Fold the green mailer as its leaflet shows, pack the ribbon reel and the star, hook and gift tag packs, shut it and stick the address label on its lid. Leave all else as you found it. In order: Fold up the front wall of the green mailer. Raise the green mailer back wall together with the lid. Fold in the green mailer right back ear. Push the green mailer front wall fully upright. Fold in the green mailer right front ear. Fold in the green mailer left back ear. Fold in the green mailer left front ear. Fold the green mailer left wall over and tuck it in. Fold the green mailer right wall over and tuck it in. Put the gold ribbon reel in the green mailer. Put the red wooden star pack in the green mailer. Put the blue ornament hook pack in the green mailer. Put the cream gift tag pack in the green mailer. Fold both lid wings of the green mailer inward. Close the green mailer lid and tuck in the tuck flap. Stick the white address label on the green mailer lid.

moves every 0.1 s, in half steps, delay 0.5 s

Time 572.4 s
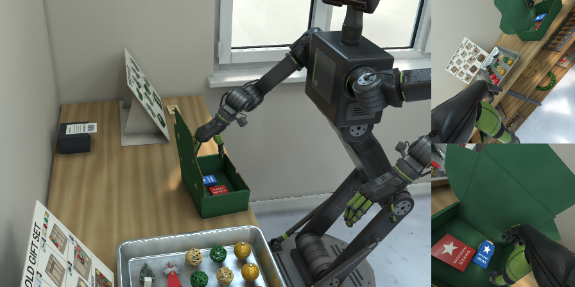C530 R502712603500600500405500469077t515501624i521593625m504593626r487593621l473594607e540693681 L609694499501598482600500501096t515512623i521394624m504394625r487393621l472396602e686611546

R481496599e516488590
R477498601500502500500
R475502602
R475504602
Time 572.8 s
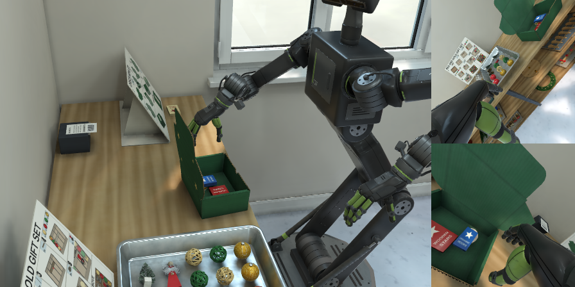C530 R500708620500600500405500469077t515501624i521593625m504592625r487593621l473594607e537691699 L609694500501598482600500501096t515512623i521394624m504394625r487393621l472396602e686611546

R476506599e539488572
R478506598500502500500
R477506597
R475506598500502500500
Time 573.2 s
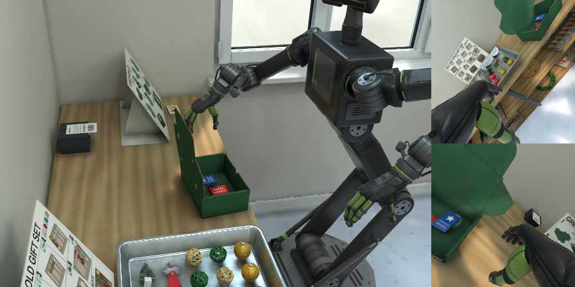C530 R496707644500600500405500470077t515501624i521593625m504592625r487593621l473594607e541689719 L609694499501598482600500501096t515512623i521394624m504394625r487393621l472396602e686611546

R474508596
R473508597502502499500
R474508596
R474508596500502500500
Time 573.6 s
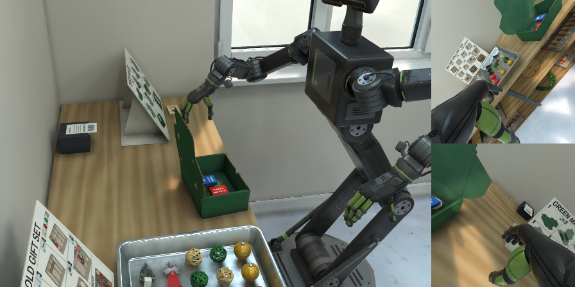C530 R491708666500600500404500471077t515501624i521593625m504592625r487593621l473594607e550686736 L609694499501598482600500501096t515512623i521394624m504394625r487393621l472396602e686611546

R471510598
R470510596500502500500
R469514594
R465520591
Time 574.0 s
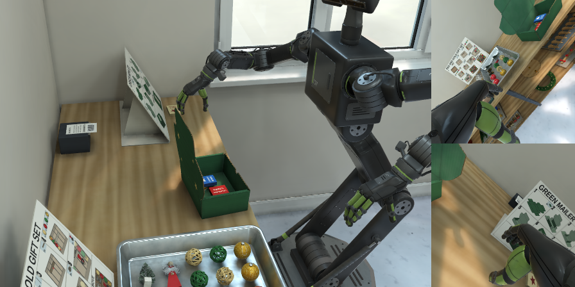C530 R485710687500600500404500472077t515501624i521593625m504592625r487593621l473594607e558679749 L609694500500598482600500501096t515512623i521394624m504394625r487393621l472396602e686611546

R463526586
R458530586
R457532584
R461534578
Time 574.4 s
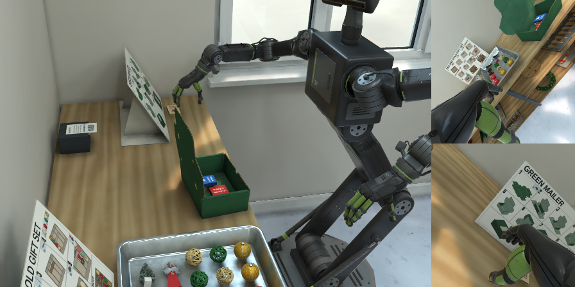C530 R479712707500600500404500473077t515501624i521593625m504592625r487593621l473594607e565672757 L609694500500598482600500501096t515512623i521394624m504394625r487393621l472396602e686611546

R469532563
R478524545
R489512523
R496502506
